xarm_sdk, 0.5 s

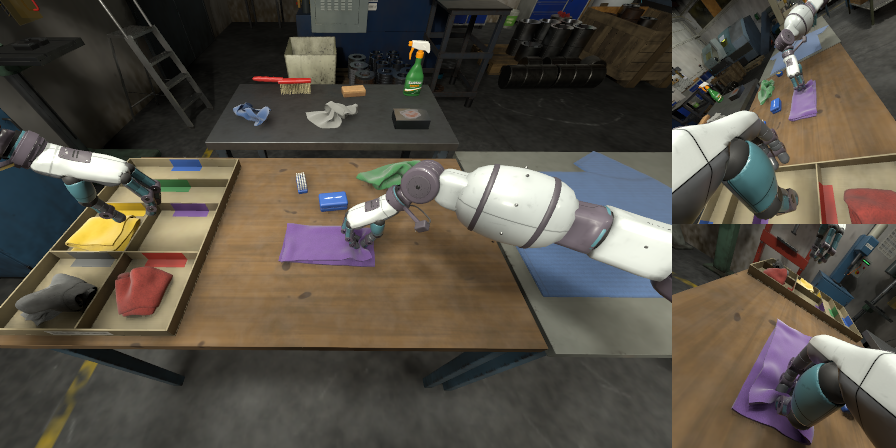R 623 -72 823, 0 1 -100, 13 99 1, 0, tips 23 52 151, 30 71 153, 6 71 152. L 584 451 996, 1 0 -100, -41 91 0, 41, tips 21 -27 154, 30 -89 155, 6 -89 155. Base. Head 0 50. Camera 204 0 1410, 64 0 -77, 0 -100 0
right.set_servo_cartesian([622.9, -72.1, 822.9, 179.6, 0.0, 172.6])
right.set_gripper_position(0)
right.move_thumb(22.7, 51.6, 150.6)
right.move_index(30.5, 71.3, 153.3)
right.move_middle(6.0, 70.9, 152.1)
left.set_servo_cartesian([584.4, 450.7, 995.7, -180.0, 0.3, -155.5])
left.set_gripper_position(293)
left.move_thumb(21.3, -27.3, 153.6)
left.move_index(30.0, -88.7, 154.5)
left.move_middle(5.8, -88.8, 154.7)
base.move(0.0, 0.0, 0.0)
head.move(0.1, 50.4)

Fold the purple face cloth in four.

right.set_servo_cartesian([622.6, -69.1, 842.7, 183.3, -0.1, 173.0])
right.move_thumb(24.7, 71.7, 142.6)
right.move_index(29.4, 55.4, 148.3)
right.move_middle(6.0, 66.5, 151.1)
left.set_servo_cartesian([584.9, 450.5, 995.5, -180.0, 0.3, -155.5])
left.move_thumb(21.4, -27.1, 153.6)
left.move_index(30.0, -88.4, 154.5)
left.move_middle(5.8, -88.4, 154.6)
head.move(-0.1, 50.3)
